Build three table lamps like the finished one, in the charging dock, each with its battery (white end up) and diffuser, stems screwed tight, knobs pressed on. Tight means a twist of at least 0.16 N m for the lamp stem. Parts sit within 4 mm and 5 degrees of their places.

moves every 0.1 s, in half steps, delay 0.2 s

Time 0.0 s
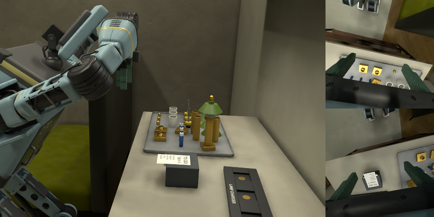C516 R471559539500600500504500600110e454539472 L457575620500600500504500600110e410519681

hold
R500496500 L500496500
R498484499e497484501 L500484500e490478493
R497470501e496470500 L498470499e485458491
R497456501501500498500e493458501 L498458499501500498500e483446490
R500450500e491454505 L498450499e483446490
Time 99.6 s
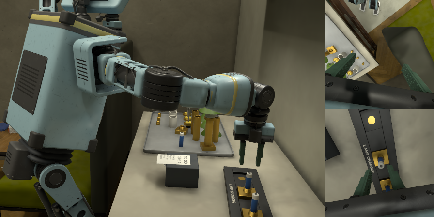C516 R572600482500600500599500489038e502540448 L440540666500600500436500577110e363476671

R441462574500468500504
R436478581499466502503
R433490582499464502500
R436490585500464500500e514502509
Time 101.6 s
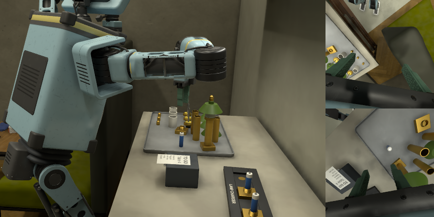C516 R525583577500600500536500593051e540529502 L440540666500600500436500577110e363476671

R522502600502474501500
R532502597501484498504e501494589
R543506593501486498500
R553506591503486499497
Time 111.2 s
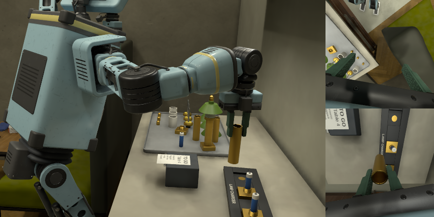C516 R561579470500600501599500512032e490539442 L440540666500600500436500577110e363475671

R532504431500522500500
R527504442500518500500
R521504455498516499500
R515502467498512499500
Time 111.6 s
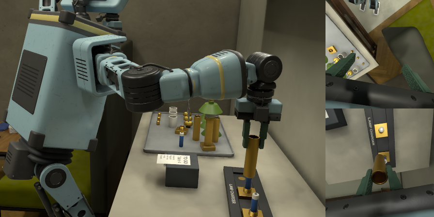C516 R568580454499600501600501496032e493539443 L440540666500600500436500577110e363475671

R511500476500508500500
R506498487
Re500510500
hold
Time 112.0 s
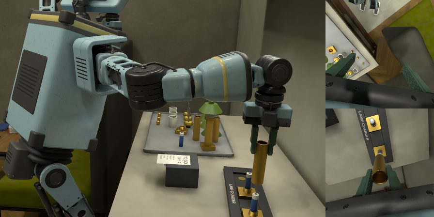C516 R570581448499600501599501489032e494538444 L440540666500600500436500577110e363475671

hold
R499500502
R499504502
R499508502
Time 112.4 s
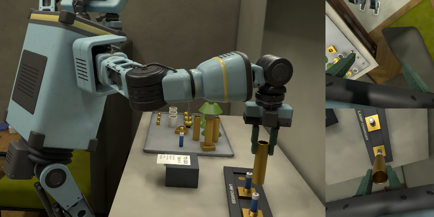C516 R570581449500600500599500489032e494539444 L440540666500600500436500577110e363475671

R499510502
R499510502499500497500
R499510502
R497510501
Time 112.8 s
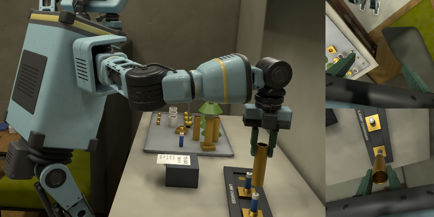C516 R570583449500600500599500489032e494539444 L440540666500600500436500577110e363475671

R499510502
R499510502
R499510502
R499510502
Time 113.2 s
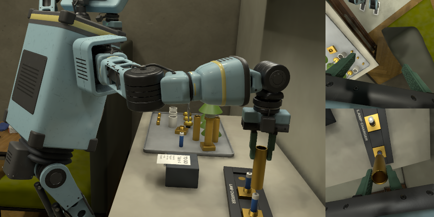C516 R570585449501600500599499489032e493539443 L440540666500600500436500577110e363475671

R500512500
R500512500
R500510500
R500510500
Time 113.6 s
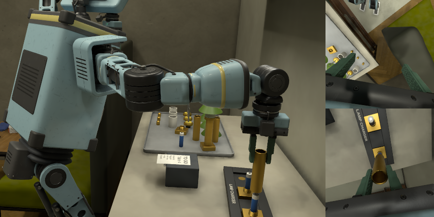C516 R570588449501600500599499489032e493539443 L440540666500600500436500577110e363475671

R500512500
R498512499
R498512499e500508500
R500510500
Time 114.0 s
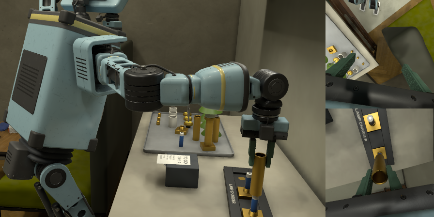C516 R570591449501600500599499489032e492539443 L440540666500600500436500577110e363475671

R502510501
R502510501
R500510500
R500510500
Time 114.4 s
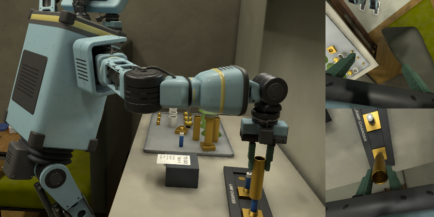C516 R570593449501600500599499489032e492540443 L440540666500600500436500577110e363475671

R500510500
R500510500
R500512500
R500512500
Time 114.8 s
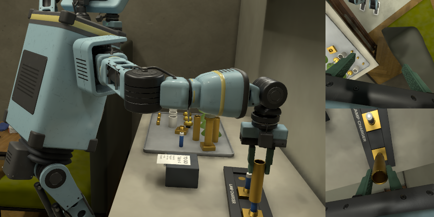C516 R570595449501600500599499489032e492540443 L440540666500600500436500577110e363475671

R500510500
R499510502
R499510502
R500510500
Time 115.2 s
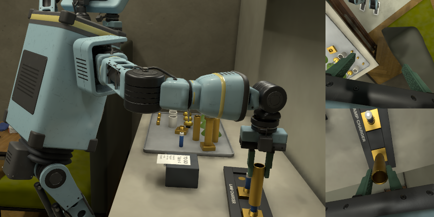C516 R570598449501600500599499489032e492540443 L440540666500600500436500577110e363475671

R500510500
R500510500
R500510500
hold
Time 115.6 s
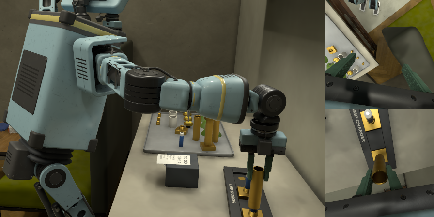C516 R570600450501600500599499489032e493540443 L440540666500600500436500577110e363475671

hold
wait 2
R500500500
R499502497
hold
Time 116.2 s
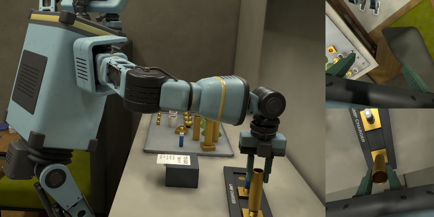C516 R570601449501600500599499489032e493540443 L440540666500600500436500577110e363475671

R501502498
R500504500
R500504500
R500504500
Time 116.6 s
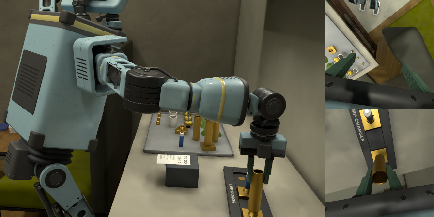C516 R570602449501600500599499489032e493540443 L440540666500600500436500577110e363475671

R500504500
R499504502
R500504500
R500504500
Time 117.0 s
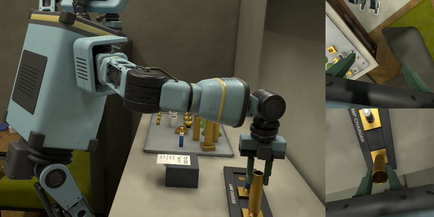C516 R570603449501600500599499489032e493540443 L440540666500600500436500577110e363475671

R500504500
R500504500
R500504500
R500504500
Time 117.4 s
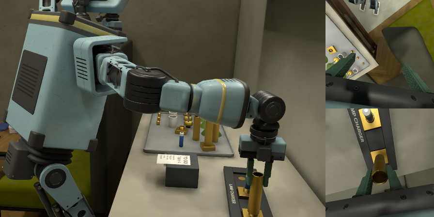C516 R570604449501600500599499489032e493540443 L440540666500600500436500577110e363475671

R500504500
hold
R500502500
R499504502
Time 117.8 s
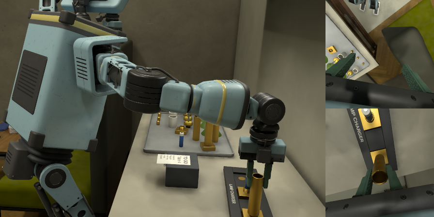C516 R570605449500600500599500489032e493540444 L440540666500600500436500577110e363475671

R499506502e500508500
R500500500
hold
hold
hold
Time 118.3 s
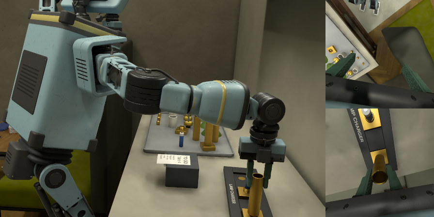C516 R570605449500600500599500489032e493541444 L440540666500600500436500577110e363476671

hold
hold
R499500502500500500506
hold
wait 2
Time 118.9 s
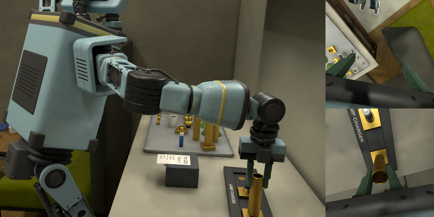C516 R570605449501600500599499489032e493541444 L440540666500600500436500577110e363476671

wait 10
R502500501
hold
hold
hold
R500500500500508500500
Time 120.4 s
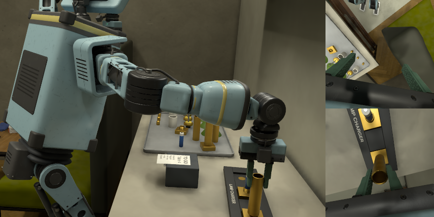C516 R570605449500600500599500489032e493541444 L440540666500600500436500577110e363476671

R500500500500520500500
R500500500501528498500
R500500500501532498500
R500500500500532500500
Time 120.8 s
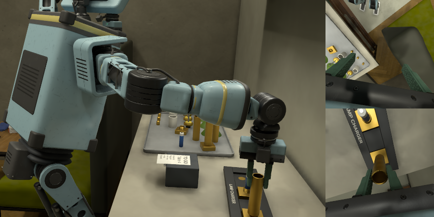C516 R570605449500600500597500477032e493541444 L440540666500600500436500577110e363476671

R500500500498532499500
R500500500498530499500
R500500500500530500500
R502500501501532498500
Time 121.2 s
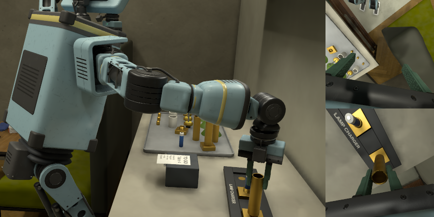C516 R570605449500600500589500455032e493540444 L440540666500600500436500577110e363476671

R502500501501532498500
R502500501500530500500
R499500502498530499500
R499500502498532499500
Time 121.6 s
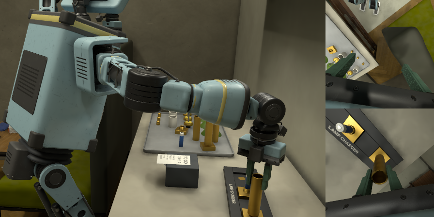C516 R570605449500600500577500436032e494540444 L440540666500600500436500577110e363476671

R500500500501532498500
R502500501501530498500
R502500501500530500500
R501500503500530500500
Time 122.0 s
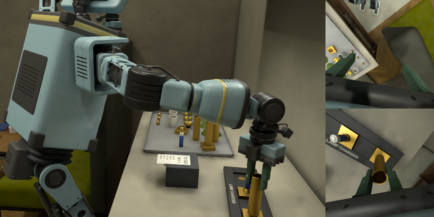C516 R570605449500600500559499420032e493539444 L440540666500600500436500577110e363476671

R499500502500530500500
R499500502500524500500
hold
hold
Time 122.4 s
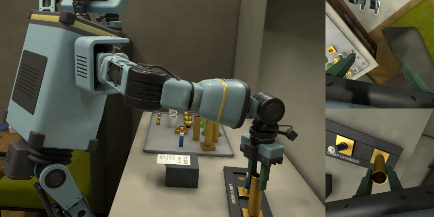C516 R570605449500600499541499409032e493538444 L440540666500600500436500577110e363476671

hold
R500500500502516501500
R500500500502544501500
R501500503500564500500
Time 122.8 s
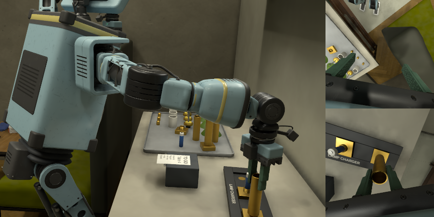C516 R570605449500600499536499407032e493538444 L440540666500600500436500577110e363476671

R500500504500572500500
R501500503500570500500
R501500503501570498500
R501500503501572498500
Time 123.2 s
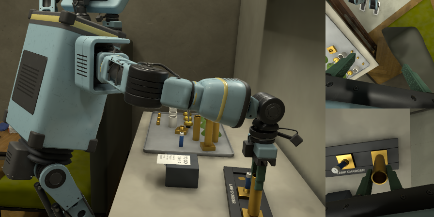C516 R570605450500600499487499401032e494537444 L440540666500600500436500577110e363476671

R501500503503572499500
R501500503503570499500
R501500503502570501500
R501500503502572501500
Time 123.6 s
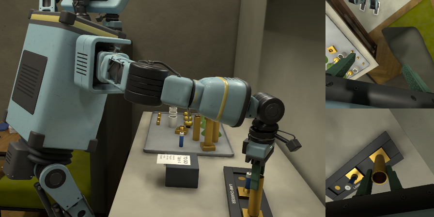C516 R570605450500600499438500421032e494536444 L440540666500600500436500577110e363476671

R501500503501572498500
R501502503501572498500
R502502501500572500500
R502502501500570500500
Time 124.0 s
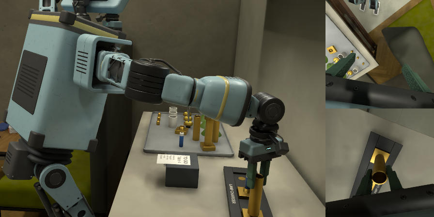C516 R570605450500600499407500464032e494534444 L440540666500600500436500577110e363476671

R500500500501570498500
R500500500501570498500
R502500501500572500500
R502500501502572501500
